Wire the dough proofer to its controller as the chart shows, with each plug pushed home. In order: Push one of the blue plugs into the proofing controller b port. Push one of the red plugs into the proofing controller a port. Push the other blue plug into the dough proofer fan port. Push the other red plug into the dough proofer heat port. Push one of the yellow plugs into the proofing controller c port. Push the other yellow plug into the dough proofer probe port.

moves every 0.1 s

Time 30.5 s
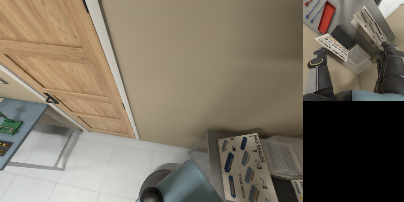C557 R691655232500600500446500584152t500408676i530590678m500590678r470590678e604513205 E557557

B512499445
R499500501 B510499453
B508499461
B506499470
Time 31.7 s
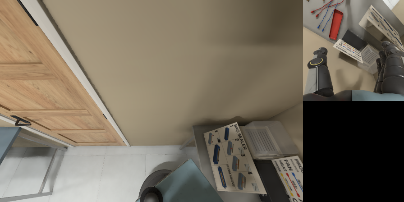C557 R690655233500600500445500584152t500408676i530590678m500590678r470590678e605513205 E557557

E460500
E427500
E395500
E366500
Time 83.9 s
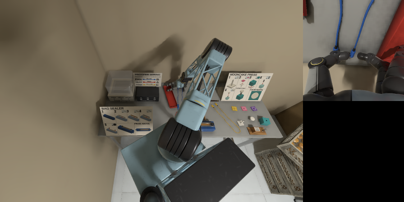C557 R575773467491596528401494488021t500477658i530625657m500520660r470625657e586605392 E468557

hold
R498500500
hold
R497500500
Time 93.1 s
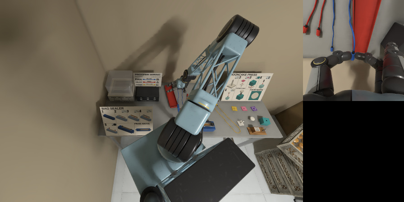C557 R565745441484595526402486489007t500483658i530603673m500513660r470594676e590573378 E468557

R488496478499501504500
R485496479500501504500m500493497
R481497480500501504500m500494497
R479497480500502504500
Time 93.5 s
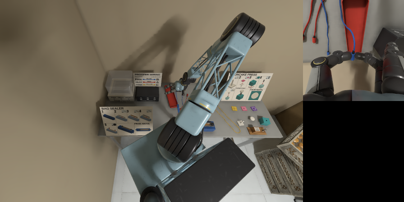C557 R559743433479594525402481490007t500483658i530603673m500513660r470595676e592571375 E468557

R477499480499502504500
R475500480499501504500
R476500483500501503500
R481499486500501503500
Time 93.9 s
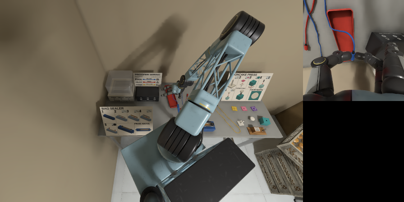C557 R549743425475593526403476493007t500483658i530603673m500513660r470595676e590569376 E468557

R486499489
R490499492
R495500496500500501500
R497500499
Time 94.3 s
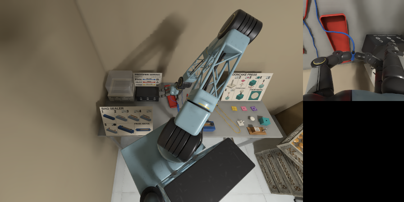C557 R545742422474593526404475493007t500483658i530603673m500513660r470595676e588569376 E468557

hold
hold
R497500497
R493501493500500501500
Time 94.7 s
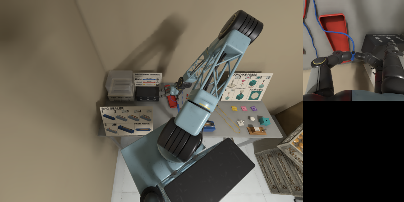C557 R544742421473593526404474493007t500483658i530603673m500513660r470595676e589569376 E468557

R488503488500500502500
R484505484500500503500
R480506481499500504500
R476507479499500505500e508512502
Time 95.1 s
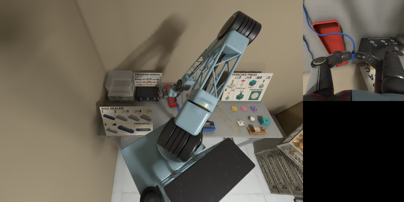C557 R538744416470592525405471494007t500483658i530603673m500513660r470595676e589571377 E468557

R474508479500500505500
R474509482500500505500
R474510486500499505500
R473510489499499505500
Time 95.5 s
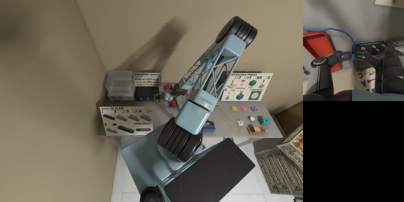C557 R528748408464590525407464494007t500483658i530603673m500513660r470595676e590576380 E468557

R473510492499500505500
R472511495499500505500
R472512499500500504500
R473512501500500503500e493520513
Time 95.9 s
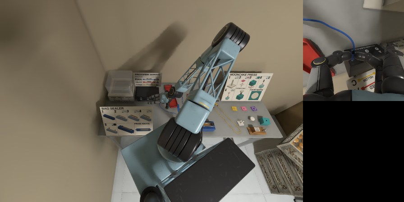C557 R517752406458588524409458494007t500483658i530603673m500513660r470595676e589584384 E468557

R472511501500500503500
R472511501500500503500
R472511501501500503500
R471512500501499503500
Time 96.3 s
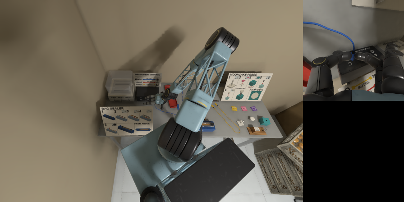C557 R506757407455586524411455494007t500483658i530603673m500513660r470595676e584592390 E468557

R471512500500500503500
R472513501500500503500
R476512502500500503500
R480510502
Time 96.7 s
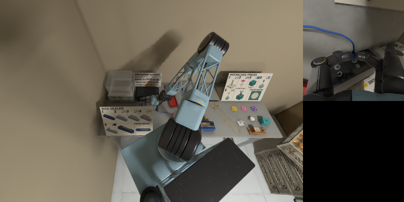C557 R495762407451584524413451493007t500483658i530603673m500513660r470595676e579600395 E468557

R485507502m500493497
R489504502501500501500m500494497
R494502502
hold
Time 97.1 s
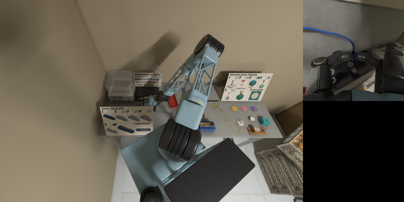C557 R490764408450583524413450493006t500483658i530603673m500513660r470595676e577603397 E468557

hold
R500500499
hold
hold
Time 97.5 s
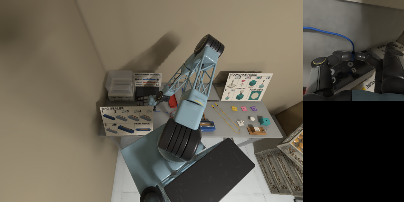C557 R490764408450583524414450493006t500483658i530603673m500513660r470595676e577603397 E468557

Ri500504498r500507496
Rr500509496
Rr500509496
Ri500503498r500508495
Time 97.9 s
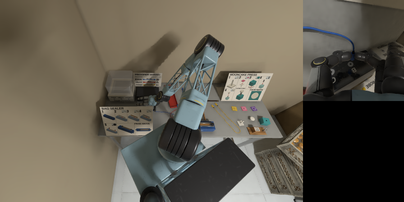C557 R490764408450583524414450493006t500483658i530606671m500513660r470604672e577603397 E468557

Ri500504497r500508495
Ri500504497r500508495
Ri500505497r500508495
Ri500507495r500508494
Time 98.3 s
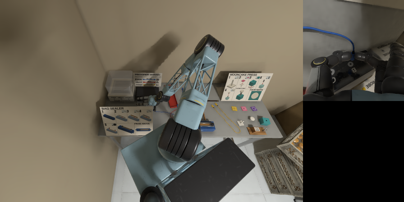C557 R490764408450583524414450493006t500483658i530611668m500513660r470613666e577603397 E468557

hold
hold
hold
R499501501
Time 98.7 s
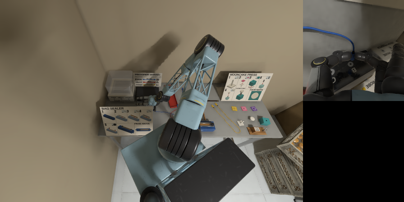C557 R490764408450583524414450493006t500483658i530616665m500513660r470619662e577603397 E468557

R499501502
R499502504499501500500
R499501504
R499501505
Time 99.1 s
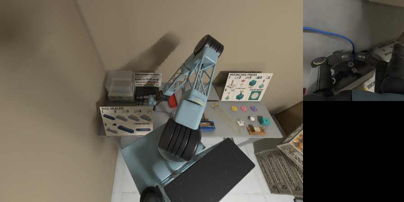C557 R489765409450583524414450494006t500483658i530616664m500513660r470619662e576604397 E468557

R499501506500501500500
R500501507
R500501507499501500500
R500501506
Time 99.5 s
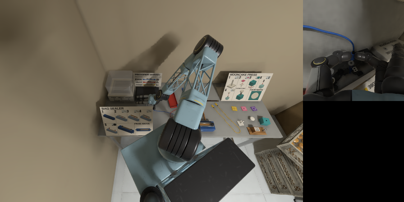C557 R489765412451584524413450496006t500483658i530616664m500513660r470619662e576604397 E468557

R500501505
R500501504
R500500504
R500500503
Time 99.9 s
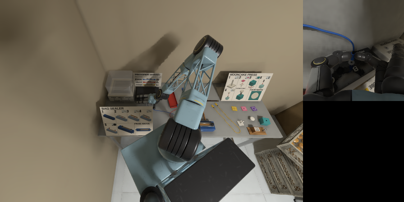C557 R489766414451584524413450496006t500483658i530616664m500513660r470619662e576605397 E468557

R500500502
hold
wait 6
R501500501
hold
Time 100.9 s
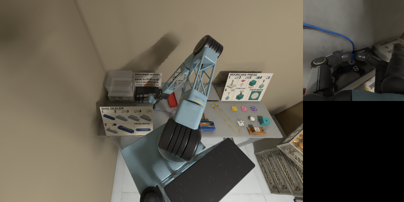C557 R489766414451584524413450496006t500483658i530616664m500513660r470619662e576605397 E468557

R501499501
hold
R500500501
R500500501
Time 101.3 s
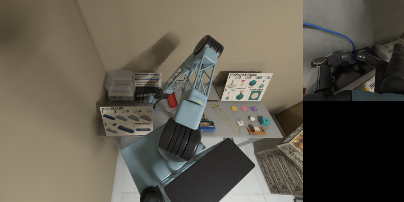C557 R490766415451584524413450496006t500483658i530616664m500513660r470619662e576604397 E468557

R500500502
hold
R501500501
R501500501
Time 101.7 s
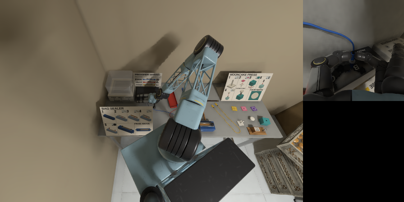C557 R490766415451584524413450496006t500483658i530616664m500513660r470619662e576604397 E468557

hold
R500500501
hold
R499500501
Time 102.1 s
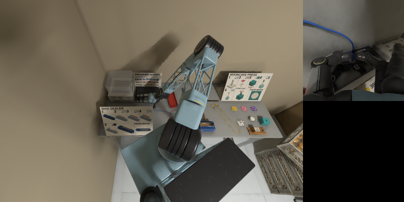C557 R490766416451584524413450496006t500483658i530616664m500513660r470619662e577605397 E468557

R499500501
R499500502
hold
R500499502
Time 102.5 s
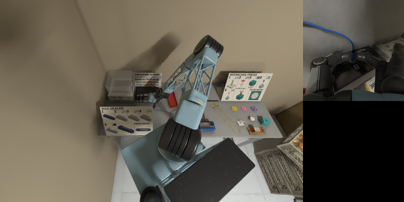C557 R490766416451584524413450496006t500483658i530616664m500513660r470619662e576605397 E468557

hold
R501500503
R501500503
R500500500
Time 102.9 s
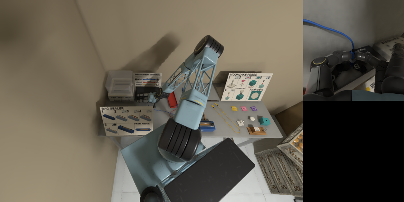C557 R490766417451584524413450496006t500483658i530616664m500513660r470619662e576605397 E468557

hold
hold
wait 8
R500500499
R500500498
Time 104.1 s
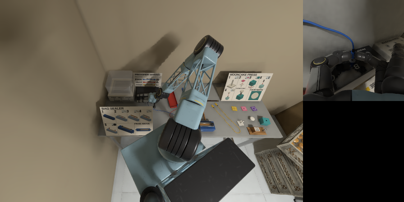C557 R490766416451584524413450496006t500483658i530616664m500513660r470619662e576605397 E468557

R500500498501501500500
R500499499501502500500
hold
R501499500500502500500
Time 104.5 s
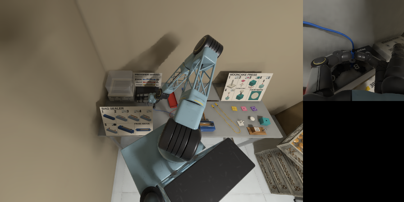C557 R490765416451583525413450497006t500483658i530616664m500513660r470619662e576604397 E468557

R501499500500502500500
R501499500501502500500
R500499500501502500500
R500499499501502500500
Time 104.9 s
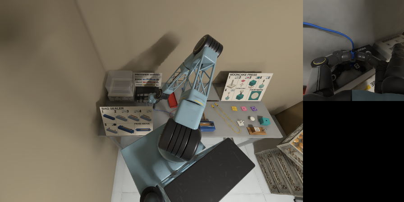C557 R490765416452583527413450499006t500483658i530616664m500513660r470619662e575604397 E468557

R500499500
hold
hold
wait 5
R500500501
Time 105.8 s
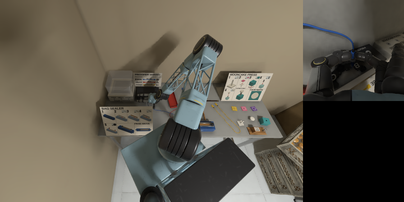C557 R490765416452583528413450499006t500483658i530616664m500513660r470619662e575604397 E468557

hold
hold
hold
R500500501
hold
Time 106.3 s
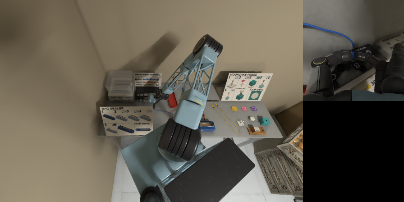C557 R490765416452583528413450499006t500483658i530616664m500513660r470619662e575604397 E468557

R500500501
R500499501
hold
R500500501
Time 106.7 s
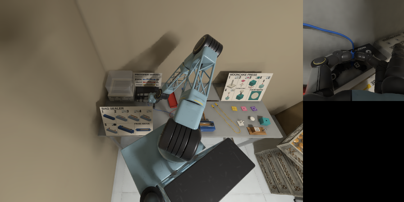C557 R490765417452583528413450499006t500483658i530616664m500513660r470619662e575604397 E468557

R500500501
R500500501
R500500502
hold
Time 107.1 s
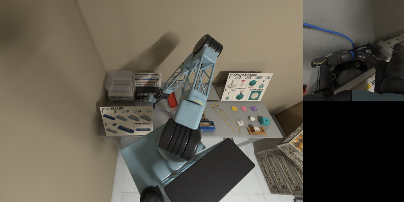C557 R490765417452583528413450499006t500483658i530616664m500513660r470619662e575604397 E468557

R500500500
hold
hold
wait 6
R500499501
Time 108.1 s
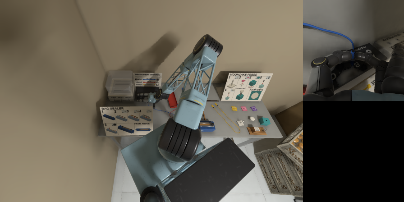C557 R490765417452583528413450499006t500483658i530616664m500513660r470619662e575604397 E468557

hold
R500500501
hold
R500500501
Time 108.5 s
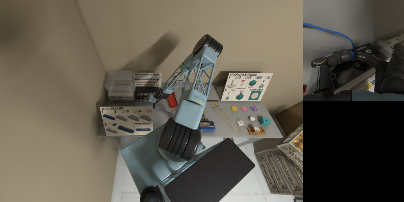C557 R490765417452583528413450499006t500483658i530616664m500513660r470619662e575604397 E468557

R500500502
hold
hold
hold
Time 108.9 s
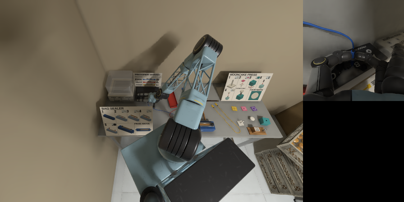C557 R490765417452583528413450499006t500483658i530616664m500513660r470619662e575604397 E468557

hold
hold
hold
hold
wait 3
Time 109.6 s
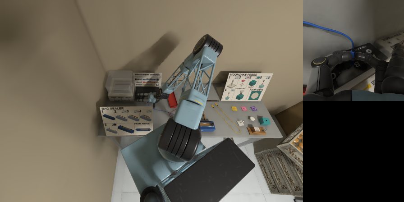C557 R490765418452583528413450499006t500483658i530616664m500512660r470619662e575604397 E468557

hold
Rt500502499i500503498m500497499r500503497
Rt500501500i500501500m500499500r500501500
Rt500499500i500499501m500501500r500500501
hold
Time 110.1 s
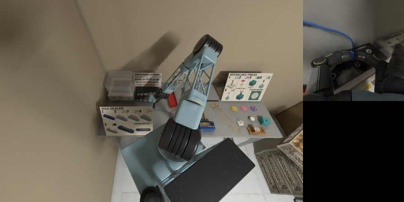C557 R490765418452583528413450499006t500483658i530617664m500512660r470620661e575604397 E468557

Rt500498500m500502500r500499500
Rt500498500m500502500r500499500
hold
hold
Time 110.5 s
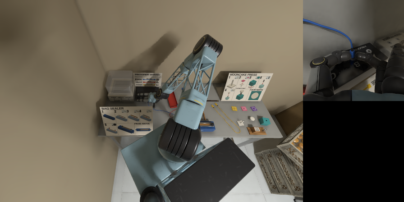C557 R490765418452583528413450499010t500481658i530616664m500514660r470619662e575604397 E468557

hold
hold
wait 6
Rt500498500m500503500
Rt500496500i500503497m500505500r500502498
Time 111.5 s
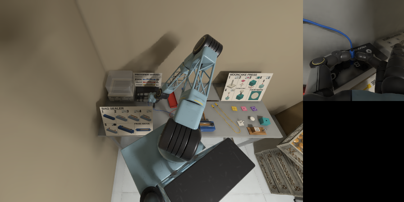C557 R490765418452583528413450499013t500480658i530616664m500516660r470619661e575604397 E468557

Ri500506495m500505500r500504497
Ri500505496r500505497
Rt500499500i500508493
Rt500501500r500501499
